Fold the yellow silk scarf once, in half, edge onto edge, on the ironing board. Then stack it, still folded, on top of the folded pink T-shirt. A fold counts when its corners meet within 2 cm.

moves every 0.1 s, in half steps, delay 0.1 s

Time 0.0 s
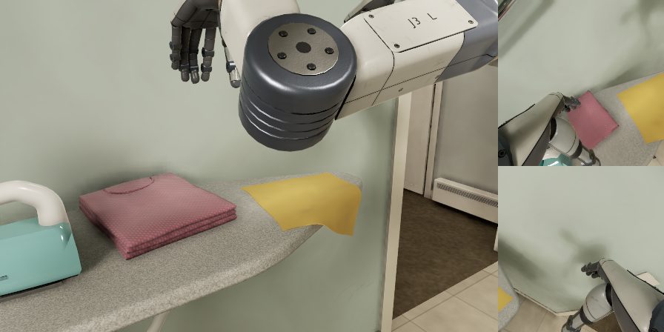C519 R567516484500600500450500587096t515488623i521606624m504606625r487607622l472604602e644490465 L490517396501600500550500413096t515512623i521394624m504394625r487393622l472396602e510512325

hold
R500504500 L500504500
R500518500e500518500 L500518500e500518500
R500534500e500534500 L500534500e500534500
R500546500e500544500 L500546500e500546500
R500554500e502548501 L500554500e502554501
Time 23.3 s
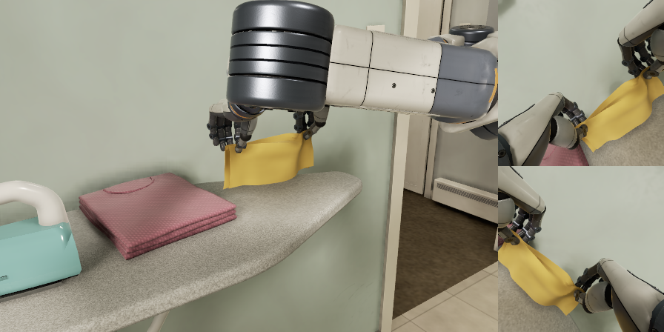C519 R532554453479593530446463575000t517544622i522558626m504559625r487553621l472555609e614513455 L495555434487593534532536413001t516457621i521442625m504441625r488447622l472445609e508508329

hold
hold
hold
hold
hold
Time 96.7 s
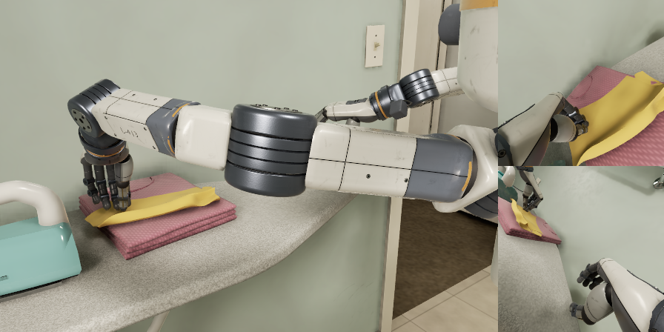C519 R541562451462589523417456533039t514520624i521573625m504575625r487575622l472577610e641530464 L444570403496600508538509408000t514456625i521450626m504453626r487453622l472451609e506528338

Li500501500
Lt501494498i499505499m500501499
Lt501497499i499503499m500500499
Lt500499499
Li500502499m500499500
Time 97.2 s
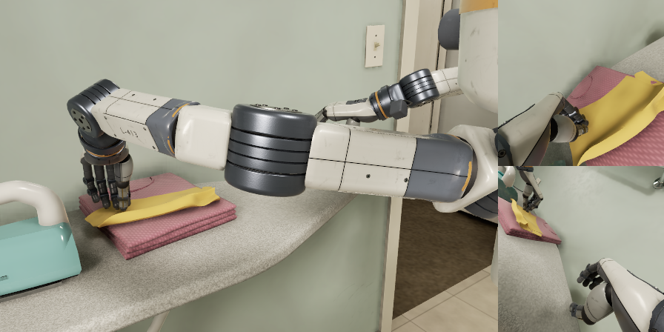C519 R541562451462589523417456533039t514520624i521573625m504575625r487575622l472577610e641530464 L444570403496600508538509408000t514457625i521448626m504450625r487449622l472447609e506528338

hold
Lt501496499m500501500
Lm500501500
hold
Lt501496499
Lt501497499i501499500
Li501498500
hold
Lt501497499
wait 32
L492494509506488502500t501498499i501497501m500499500
L485488521513478506500t501500499i501493502m500498500r500498500l500498500
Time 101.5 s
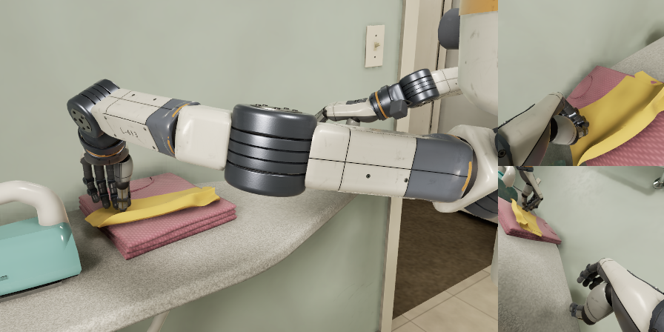C519 R541562451462589523417456533039t514520624i521573625m504575625r487575622l472577610e641530464 L444570403496600508538509408000t514460625i522451625m504450625r487449622l472447609e506528338

L483488527515474507500t500505500i501491501m500493501r500493500l500494500
L482494529514474509500t500505500i500493500m500494500r500494500
L479498532515474510500t500508500i500490500m500492500r500492500l500493500
L477500535515474510500t501504500i499494500m500496500r500496500
L479502532514474511500t501505500i499494499m500495500r500495500l500494500
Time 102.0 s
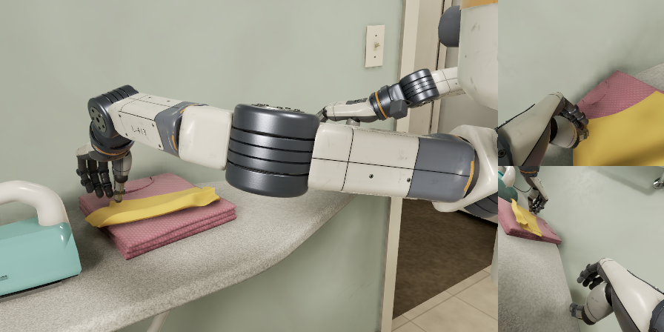C519 R541562451462589523417456534039t514520624i521573625m504575625r487575622l472577610e641530464 L439568410487597518556523421006t514465624i522443626m504443625r487442622l472441609e507528337

L484504526514476511500
L493506515509486508500t500502500
L498510506505494504500m500499500
hold
hold
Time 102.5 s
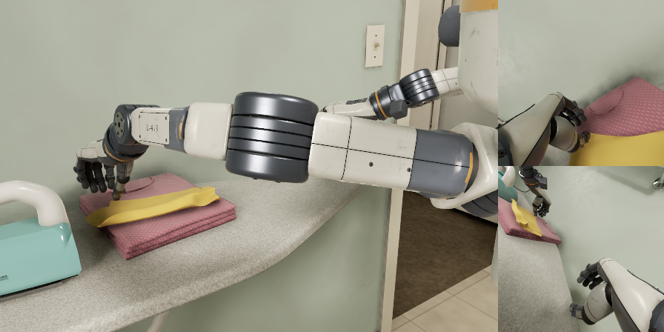C519 R541562451462589523417456533039t514520624i521573625m504575625r487575622l472577610e641530464 L435569416476594524566534433016t515469624i521438625m504438625r487438622l472435609e507526338

Lt500499500
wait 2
L499502502
hold
L499502502
L500502500
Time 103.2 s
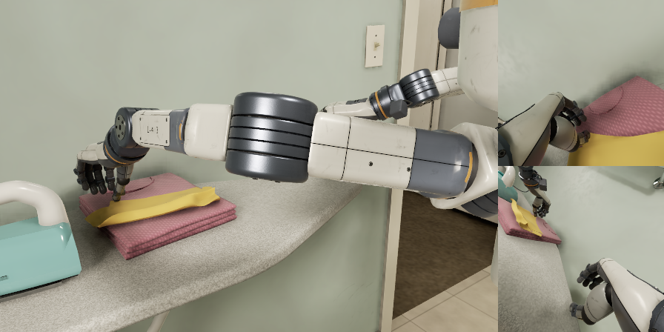C519 R541562451462589523417456534039t514520624i521573625m504575625r487575622l472577610e641530464 L435570416475594524567535434015t515468624i521437625m504438625r487437622l472435609e507526338

L500502500
L500502500
hold
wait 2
L499502502
hold
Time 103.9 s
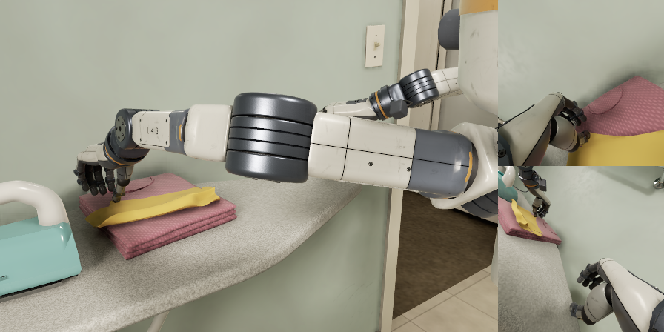C519 R541562451462589523417456534039t514520624i521573625m504575625r487575622l472577610e641530464 L435571416475594524567535434015t515468624i521437625m504438625r487437622l472435609e507526338

L499502502
L500502500
L500504500
hold
L499504502t501501500
hold
L500504500
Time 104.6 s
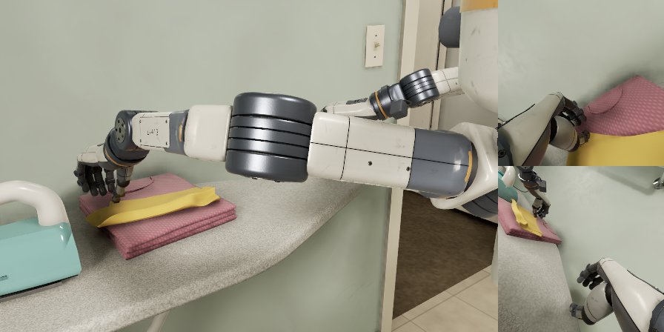C519 R541562451462589523417456533039t514520624i521573625m504575625r487575622l472577610e641530464 L435571416475594524567535434015t515468624i521437625m504438625r487437622l472435609e506526339

hold
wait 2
L497504497
L494504495t501502501
L491504492
L488504490
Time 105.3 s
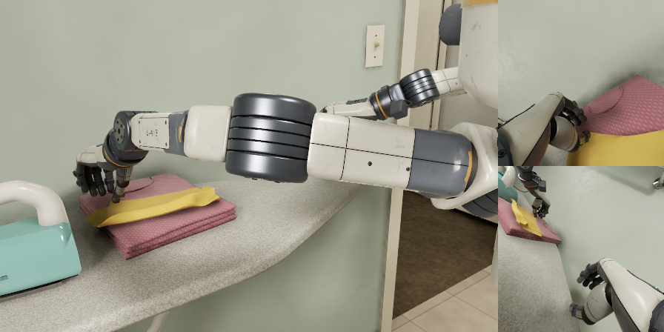C519 R541562451462589523417456533039t514520624i521573625m504575625r487575622l472577610e641530464 L434571416475594525566535434015t516468624i521437625m504438625r487437622l472435609e506527339

L488504490
L489504488t498503501
L489504488
L489504488t497503501
L491504492
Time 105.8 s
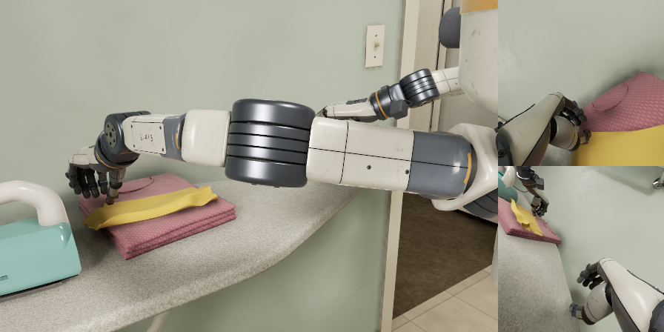C519 R541562451462589523417456534039t514520624i521573625m504575625r487575622l472577610e641530464 L432571414475594525566535434015t517467624i521437625m504438625r487437622l472435609e506528339

Lt497503500
Lt497503500
L498506496
Lt497503500
Rt505501501i500505501
Rt529515499i501521500m500513503r500505501l500501500 L498504499t497504500
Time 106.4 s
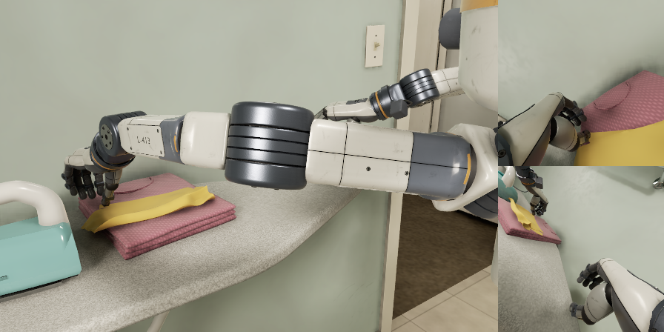C519 R541562451462589523417456533039t514520624i521573625m504575625r487575622l472577610e641530464 L431571413475594525566535434015t515468624i521437625m504438625r487437622l472435609e506528339

Rt549536486i503545491m500538501r500516501l497510498
Rt548556469i505554480m500560490r497549492l493525493
Rt521564456i504544477m501558479r496554484l490538482
Rt494552461i503526481m501535482r496548477l491535478 Lt499503501
Rt486530477i501511489l495519485
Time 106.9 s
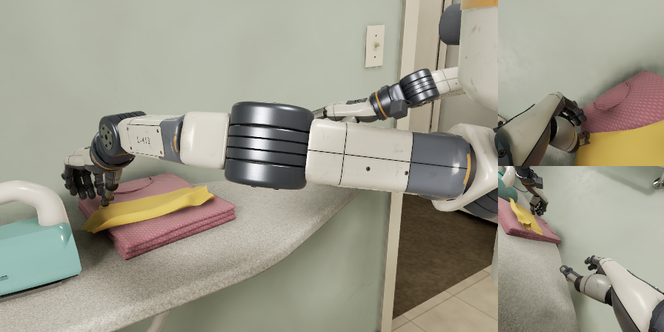C519 R541562451462589523417456534044t572573597i525631609m504633619r484619617l466601603e641530464 L431571413475594525567535434016t514469624i521437625m504438625r487437622l472435609e506528339

Rt491511491i501503497m500502499r499509492
Rt496498505i501493507m500479511r500495504l500499501
Rt493488514i502485513m500424512r503445521l502480513
Rt484482518i502475518m501398474r507403496l511436510 Lt500503501
Rt478483513i502479513m501422442r507408455l517420477
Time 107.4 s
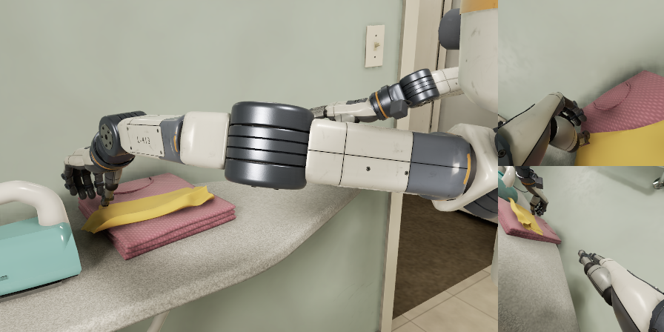C519 R541562451462589523417456533013t556598582i527634606m504618623r483628612l461616592e641530464 L431571413475594524566535434016t514469624i521437625m504438625r487437622l472435609e506528339

Rt481488506r508450441l512442455
Rt490496500i500492504r502490463l508480457
Rt496497501m500501493l503500481
Rt500497502r500501494l501501494
R478504492497496497500t500497502m500500499 Lt500504501
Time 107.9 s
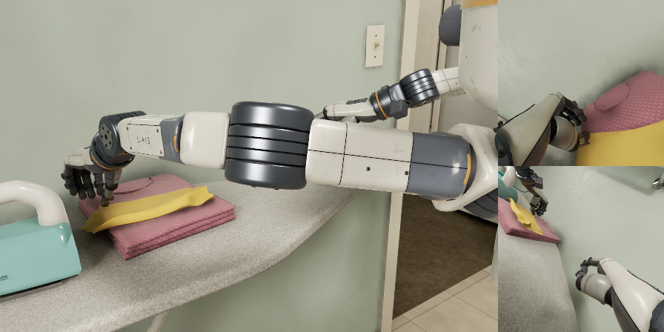C519 R541562451462589523417456534000t533581594i529611621m505540565r490537563l478537556e641530464 L430571413475594524566535434016t514469624i521437625m504438625r487437622l472435609e506528339

R437510479494488495500t500498500
R407514468492484494500t500499499 Lt501504501
R404514466491482492500
R410514465491482492500 Lt501503501
R416516467492482494500
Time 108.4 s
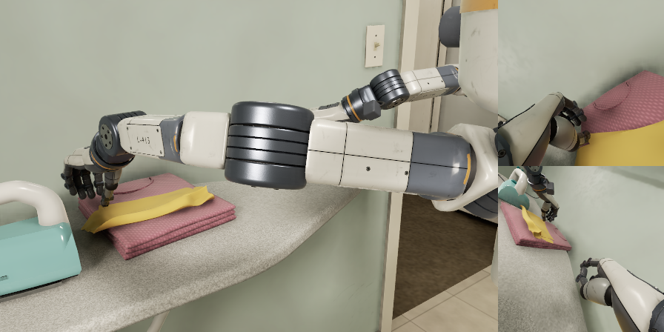C519 R525565445465592514412462527000t533578594i529610621m505540564r490538559l478538555e626530460 L430571413475594524566535434016t515469625i521437625m504438625r487437622l472435609e506528339

R421516467494484495500
R424516464497486497500
R428516465500486500500 Lt501503500
R433516466500486500500
R442518470500488500500
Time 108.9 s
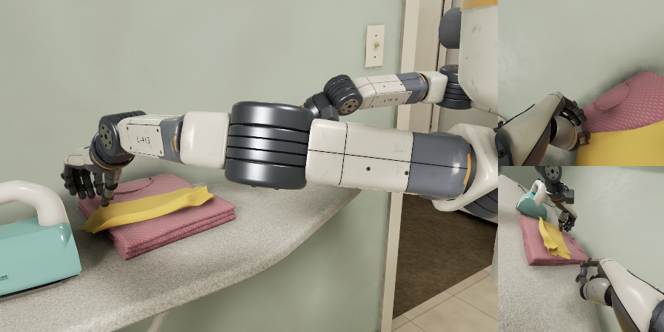C519 R504569436468595505407467515000t533578594i529610621m505540564r490538559l478538555e607533449 L430571413475594524566535434016t515469625i521437625m504438625r487437622l472435609e506528339

R455518476500492500500
R467522483500494500500
R476526488
R485524493
hold
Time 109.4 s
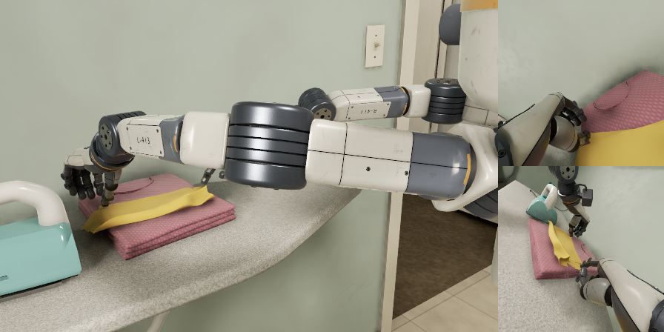C519 R492575430468595502405468508000t533578594i529610621m505540564r490538559l478538555e597538439 L430571413475594524566535434016t515469624i521437625m504438625r487437622l472435609e506528339

hold
hold
hold
R498502499
hold
hold
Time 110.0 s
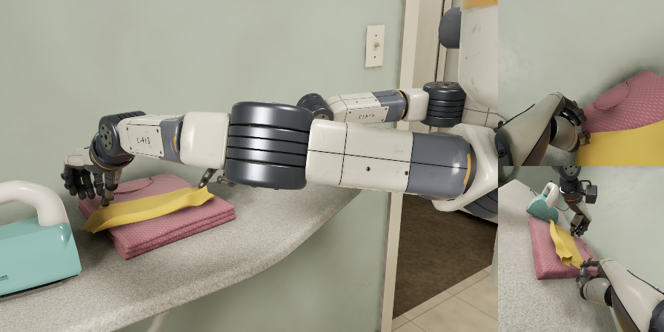C519 R491577429468595502406468508000t533578594i529610621m505540564r490538559l478538555e596539438 L430571413475594524566535434016t515469624i521437625m504438625r487437622l472435609e506528339

R499502502
R499504502
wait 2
Ri500499500
R498502499 Lt500503501
hold
Ri500499501
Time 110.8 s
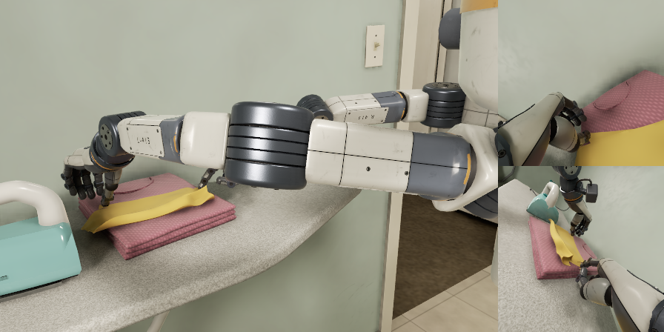C519 R491577429468595502406468508000t533578594i529610621m505540564r490538559l478538555e596539438 L430571413475594524566535434016t515469624i521437625m504438625r487437622l472435609e506528339

hold
R499502502
hold
hold
Lt500504501
hold
R500504500
Lt501504501
hold
hold
hold
hold
Ri499498500
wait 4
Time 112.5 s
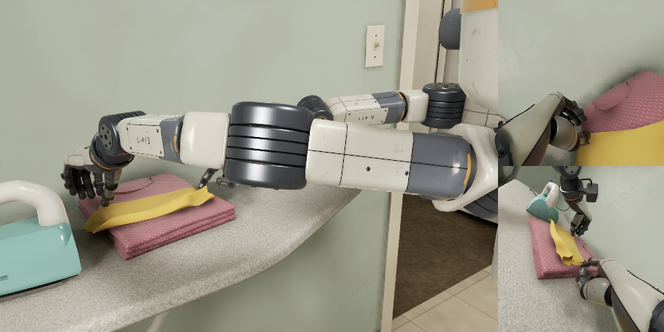C519 R491577429468595502406468508000t533578594i529611621m505540564r490538559l478538555e596540438 L430571413475594524566535434016t515469625i521437625m504438625r487437622l472435609e506528339

hold
R497502500 L497504497
Ri500497501 L493504496
L490506497
R500504500i500498501 L490506497t499503500
L491506495t498502500
Ri500498502 L489504494t496502500
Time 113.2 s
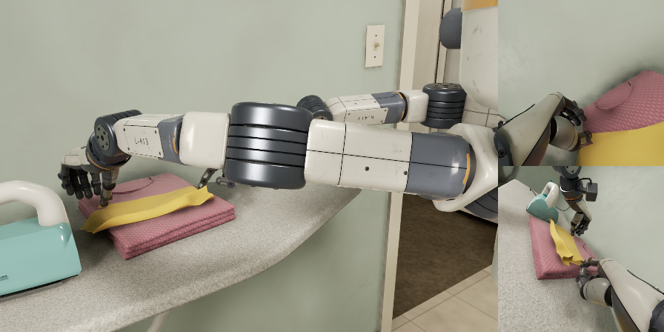C519 R491577429468595502406468508000t533578594i529610621m505540564r490538559l478538555e596540437 L429571412475594525567535434017t518470625i521437625m504438625r487437622l472435609e506529340

Ri500497502 L488504496t496502500
L490502497t496502500
Ri500496501
Lt497501500
hold
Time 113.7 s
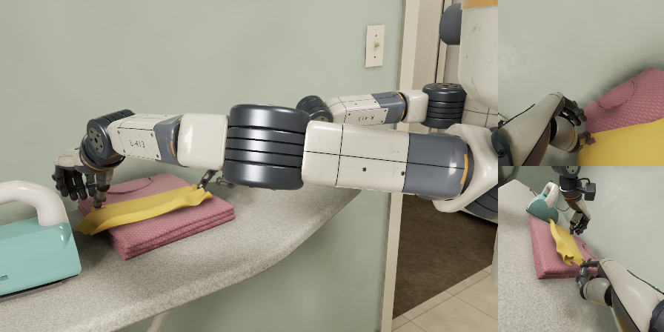C519 R491577429467595502406467508000t533578594i529611621m505540564r490538559l478538555e596540438 L427571411475594524567534434017t515470624i521437625m504438625r487437622l472435609e505529341

Lt498500500
R500504500i499496502
Ri499495502 Lt499500500
R502504501 L499504502
R503504503 Lt500500501
R505504504
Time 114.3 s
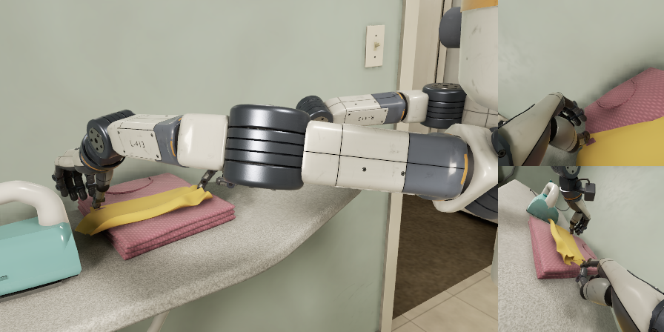C519 R491577429467594502406467508000t533578594i529611621m505540564r490538559l478538555e596540438 L427571411475594524567535434017t513469624i521437625m504438625r487437622l472435609e505529341

R505504504 Lt501500500
R505504504
R505506504i499494501
Lt501500500
Ri499493502 L499504502
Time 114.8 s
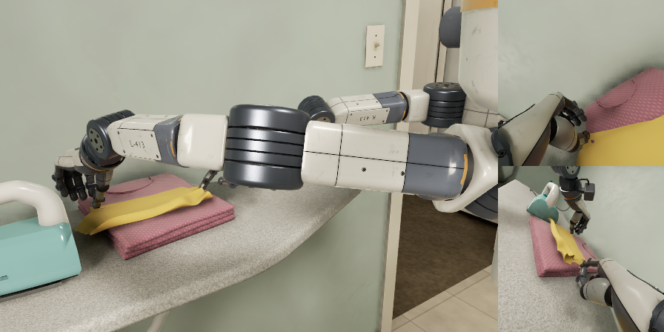C519 R492577430467594502406467508000t533578594i529611621m505540564r490538559l478538555e597539439 L427571411475594524567535434016t514469624i521437625m504438625r487437622l472435609e505529341

R502504501 Lt502500500
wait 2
R496496499502500504500i499493503
R488488498503500513500
R477492497503500518500
R468500495502500517500i500502499
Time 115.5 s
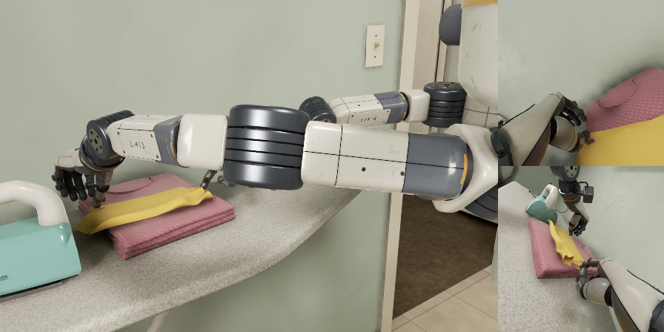C519 R491576430463593503407463508000t533578594i528605623m505540564r490538559l478538555e597539439 L427571411475594524567535434015t515468624i521437625m504438625r487437622l472435609e505529341

R468508495501500514500i501505498 Lt501501501
R474510500501500511500
R483512502
R489514501500500503500i500501500
Ri500501500
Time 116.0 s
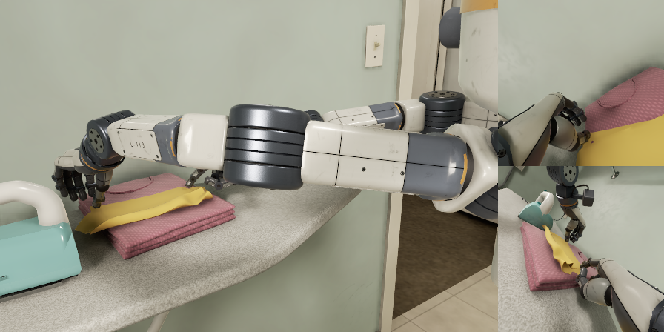C519 R484578429453588504412453507000t533578594i529609621m505540564r490538559l478538555e594543435 L427571411475594524567535434015t515468625i521437625m504438625r487437622l472435609e505529341

R497504500
hold
hold
Lt501502500
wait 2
R500502500
hold
R499502502
R497502500
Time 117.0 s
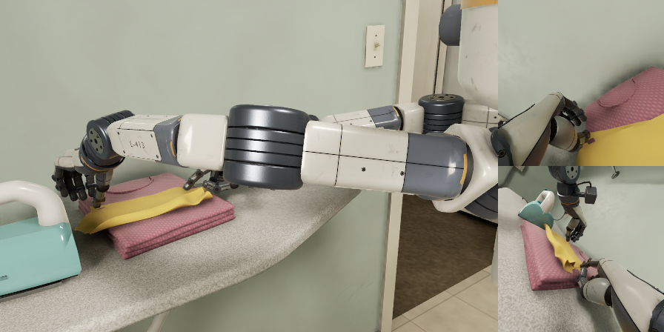C519 R483579429452588504413452507000t533578594i529610621m505540564r490538559l478538555e594545434 L427571411475594524567535434015t515468624i521437625m504438625r487437622l472435609e505529341

hold
Lt501503501
hold
Ri500499500
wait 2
R498502499
R498500496
hold
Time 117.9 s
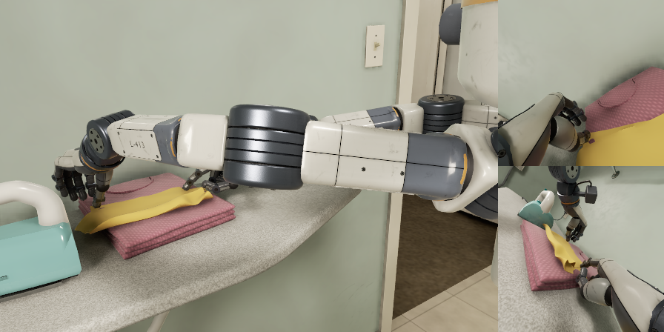C519 R483579429452588504413452508000t533578594i529610621m505540564r490538559l478538555e593545434 L427571411475594524567535434015t515468624i521437625m504438625r487437622l472435609e505529341

hold
R500502500
Lt501503501
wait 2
R502502501 Lt501504500
R504502501
R509504502
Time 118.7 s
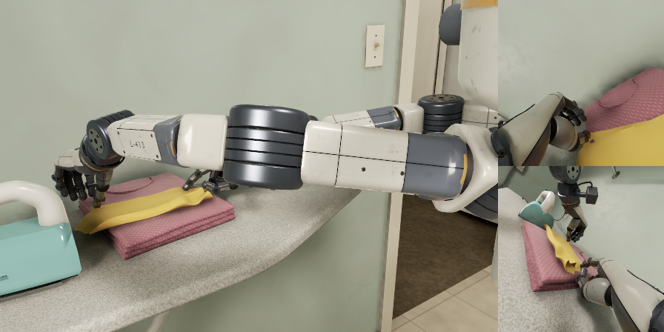C519 R483579429452588504413452507000t533578594i529610621m505540564r490538559l478538555e594545434 L427571411475594524567535434015t515468624i521437625m504438625r487437622l472435609e505529341

R510504500i500498501
R509506502
R509506502 Lt500503501
R510506500i499495502
R510506500
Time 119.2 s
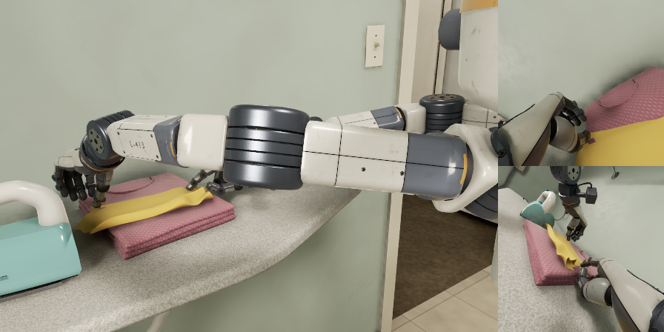C519 R485580429452588504413452507000t533578594i529613620m505540564r490538559l478538555e596545437 L427571411475594524566535434016t515469624i521437625m504438625r487437622l472435609e505529341

R510508500i499494503
R509508502i500493503
R507506501i500492503
Ri499491503
Ri499490503
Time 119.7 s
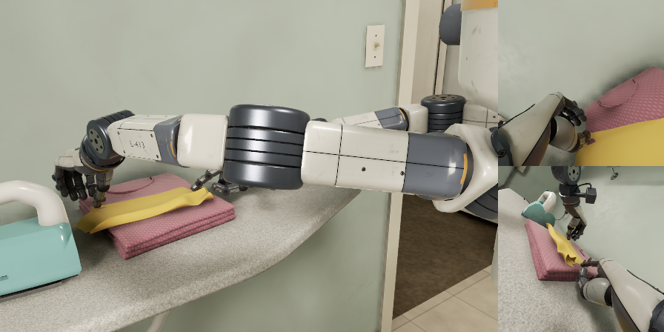C519 R487581429452587505413451507000t533578594i529614620m505540564r490538559l478538555e597546440 L427571411475594524567535434016t515469624i521437625m504438625r487437622l472435609e505529341

Ri499490503 Lt500503501
Ri499490503
R500494503i499489503
R503482505
R503480505i499491503
R500488503
Ri500504499 Lt499503501
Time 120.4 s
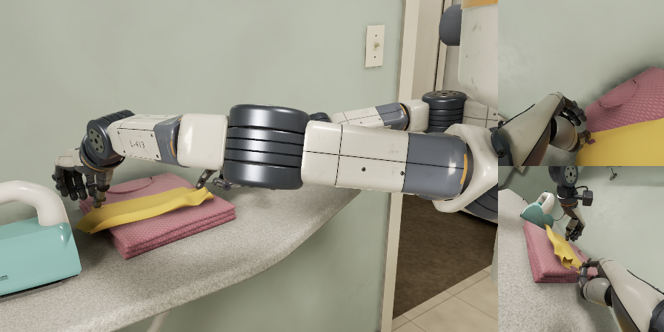C519 R488578430452588504413452508000t533578594i528603623m505540564r490538559l478538555e598544440 L427571412475594524567535434016t515469624i521437625m504438625r487437622l472435609e505529341

Ri501507498
R500500500i501507498
L502504501
L506504502
Ri500501500 L511504506
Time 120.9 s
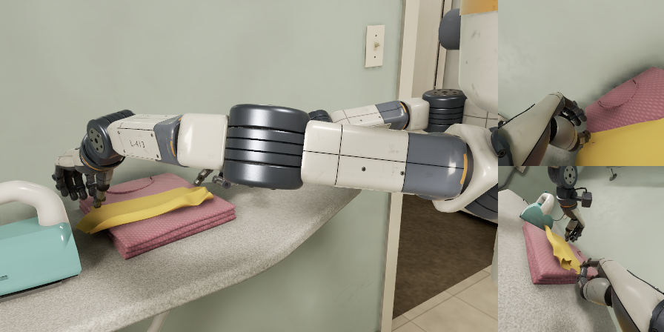C519 R488577430452588505413452507000t533578594i529609622m505540564r490538559l478538555e598543440 L427571412475594524567535434016t515469625i521437625m504438625r487437622l472435609e505529341

L512504507
L514504509
L515504507t502503500
L513504506t503503500
L512504507
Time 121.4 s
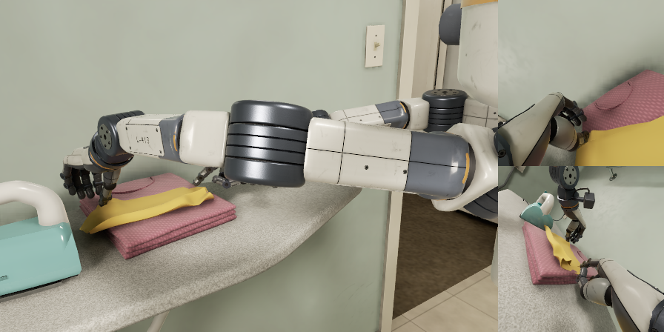C519 R488577430452588505413452507000t533578594i529610622m505540564r490538559l478538555e598543440 L430571413475594524566535434015t513468624i521437625m504438625r487437622l472435609e506528340

L509504508t503504501
L506502505t503504501
Lt504504501
hold
hold
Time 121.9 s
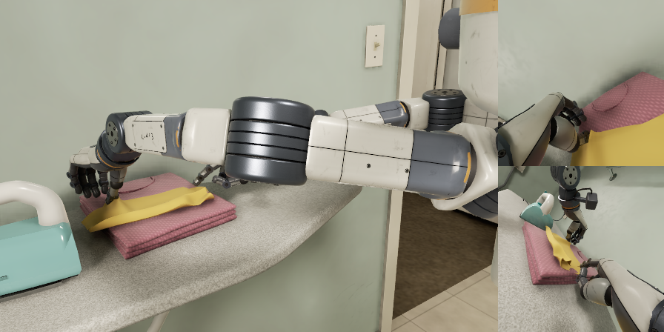C519 R488577430452588505413452507000t533578594i529610622m505540564r490538559l478538555e598543440 L432571415475594524567535434016t515469624i521437625m504438625r487437622l472435609e506527339

hold
R498510499
R496518499 Lt502503501
R497520500
R500514500 L500504500
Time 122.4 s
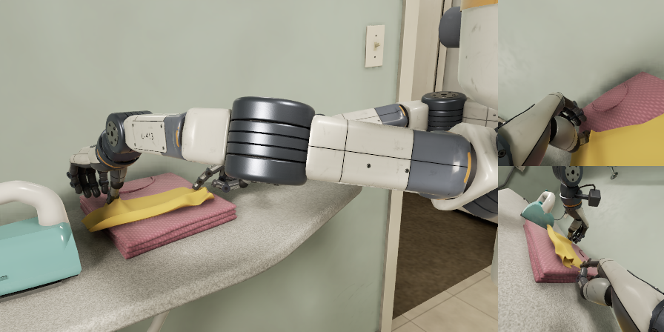C519 R487579430452588504412452508000t533578594i529610622m505540564r490538559l478538555e598544440 L432571415475594524567535434016t516469624i521437625m504438625r487437622l472435609e506527339

R500510500i500499500
R500508500 Lt501503501
R504506501i500497501
R510506503i500496501
R513506506i500495502
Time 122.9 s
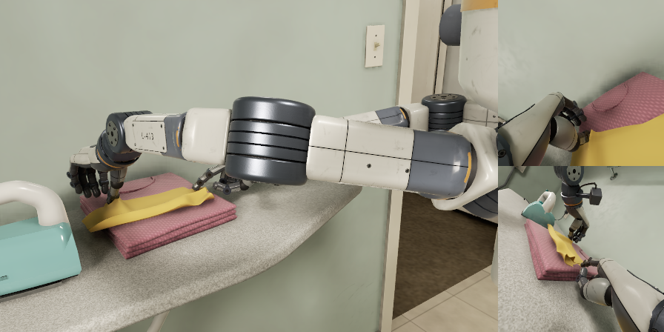C519 R488580430452587504413451507000t533578594i529613620m505540564r490538559l478538555e598545440 L432571415475594524566535434016t516469625i521437625m504438625r487437622l472435609e506527339

R515504507i499494502
R515504507i499493503 Lt500503501
R512504507i499492503
Ri499492503
R503506503i498491503 Lt500503500
